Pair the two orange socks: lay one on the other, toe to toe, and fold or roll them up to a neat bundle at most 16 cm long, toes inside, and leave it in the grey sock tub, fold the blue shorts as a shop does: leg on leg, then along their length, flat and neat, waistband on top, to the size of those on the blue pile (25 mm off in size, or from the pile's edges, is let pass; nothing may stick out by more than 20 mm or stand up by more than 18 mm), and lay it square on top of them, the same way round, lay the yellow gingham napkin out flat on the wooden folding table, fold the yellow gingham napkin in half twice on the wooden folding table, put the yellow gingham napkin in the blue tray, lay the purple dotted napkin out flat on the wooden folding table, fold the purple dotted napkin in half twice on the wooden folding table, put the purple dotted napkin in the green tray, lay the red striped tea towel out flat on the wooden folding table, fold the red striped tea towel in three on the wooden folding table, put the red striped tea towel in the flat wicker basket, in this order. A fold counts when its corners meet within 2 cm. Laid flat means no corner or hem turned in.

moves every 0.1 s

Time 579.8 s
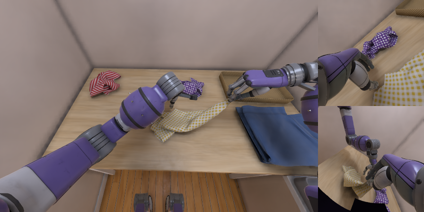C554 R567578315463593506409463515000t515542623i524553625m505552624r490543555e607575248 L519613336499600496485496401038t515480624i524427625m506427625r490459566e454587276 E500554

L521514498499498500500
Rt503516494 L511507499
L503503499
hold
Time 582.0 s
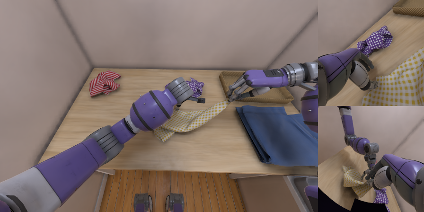C554 R567578315463593506409463515000t515543623i525552626m507552624r490543555e607575248 L524617336499600495486495401038t515480624i524427625m506427625r490459566e459587275 E500554

L500511504
L501513504
L500512502
L500510501
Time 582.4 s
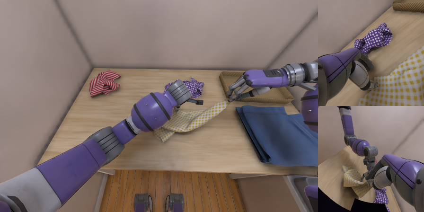C554 R567578315463593506409463515000t515543623i525552626m507552624r490543555e607575248 L524622337499600495486495401038t515480624i524427625m506427625r490459566e459588275 E500554

L500508500
L500505500
hold
hold
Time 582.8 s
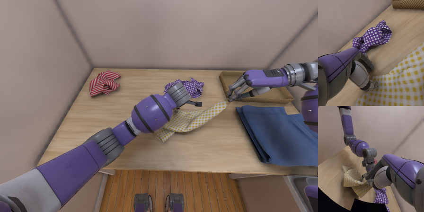C554 R567578315463593506409463515000t515543623i525552626m507552624r490543555e607575248 L524624337499600495486495401038t515480624i524427625m506427625r490459566e459588274 E500554

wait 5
Lt500499500m500501500
L500500498t500493500i500506500m500506500
L499501496t500488500i500511500m500512500
L499501494t500488500i500512500m500512500
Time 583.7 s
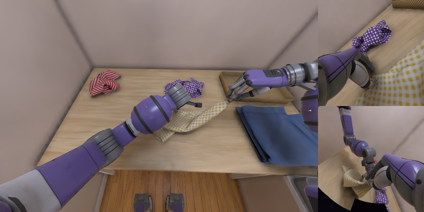C554 R567578315463593506409462515000t515543623i525552626m507552624r490543555e607575248 L524625336499600495486495401021t515471625i524435626m506435626r490459566e459589274 E500554

L499500494t500497500i500504500m500502500
L500500494t501491497i499505498m500505498r500500499
L500501495t500499500i500503500m500503500r500501500
L500500497t499498500i500503500m500504500
